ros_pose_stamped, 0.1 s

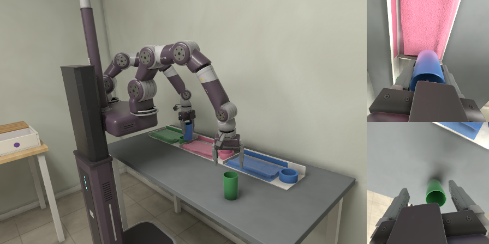R 201 -564 131, 11 7 -99, 53 -85 0, 92. L 419 -68 108, 0 0 -100, -100 1 0, 57. Base. Camera -525 -1181 593, 61 74 -28, 76 -65 -7
right_pose: {position: {x: 0.2006, y: -0.5643, z: 0.1306}, orientation: {x: -0.959, y: -0.275, z: -0.063, w: 0.018}}
right_gripper: {position: 0.0918}
left_pose: {position: {x: 0.4188, y: -0.0681, z: 0.1080}, orientation: {x: -0.703, y: 0.711, z: 0.001, w: 0.001}}
left_gripper: {position: 0.0570}
base: {forward: 0.0000, left: 0.0000, turn_left: 0.000}

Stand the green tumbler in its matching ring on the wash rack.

right_pose: {position: {x: 0.1750, y: -0.5896, z: 0.1324}, orientation: {x: -0.961, y: -0.275, z: -0.010, w: 0.002}}
left_pose: {position: {x: 0.4187, y: -0.0679, z: 0.1082}, orientation: {x: -0.703, y: 0.711, z: 0.001, w: 0.001}}
left_gripper: {position: 0.0477}
base: {forward: 0.0001, left: 0.0002, turn_left: 0.000}
